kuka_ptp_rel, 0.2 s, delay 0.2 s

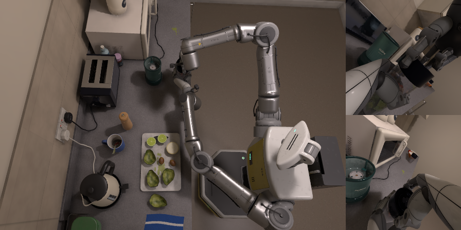R joints -19 134 15 99 -86 84 -75, 482 -537 1082, 1 0 -100, 5 -100 0, 73, tips 11 7 134, 27 95 136, 8 97 135, -11 46 60. L joints 88 -19 -63 50 -162 16 -41, 467 -566 1014, -29 -95 -15, -96 29 0, 40, tips 15 -28 132, 24 -100 138, 6 -69 135, -12 -85 131. Torso joints 639. Camera 564 184 2219, -3 -35 -94, -100 -2 4

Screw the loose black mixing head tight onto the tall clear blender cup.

R: PTP_REL {A1 -6.44, A2 3.14, A3 1.47, A4 -7.55, A5 7.66, A6 5.81, A7 10.99}
R: GRIP(58.0)
L: PTP_REL {A1 -0.05, A2 0.01, A3 0.03, A4 0.07, A5 -0.05, A6 0.03, A7 -0.01}
L: GRIP(24.6)
L: SET_thumb({thumb_x -1.1, thumb_y 0.2, thumb_z 0.2})
L: SET_ring({ring_x 0.0, ring_y 1.5, ring_z 0.0})
